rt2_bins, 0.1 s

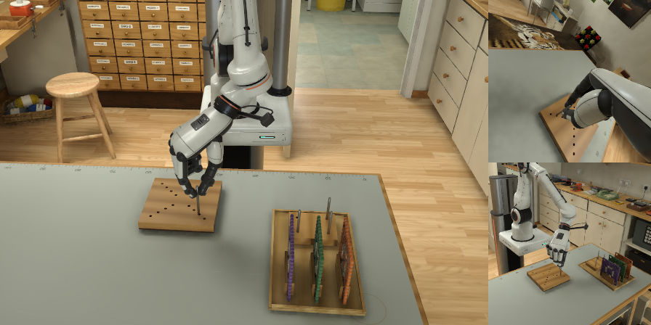R 581 -72 98, 4 -4 -100, 45 -89 6, 0, tips 23 56 175, 23 78 176, 9 64 89, -14 61 80, -31 60 72. Base. Camera 1461 37 772, -83 0 -56, 0 100 1

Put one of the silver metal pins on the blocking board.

0 127 128 127 128 128 128 254 128 128 128 128 128 128 128 128 128 128 128 128 128 128 128 128 128 128
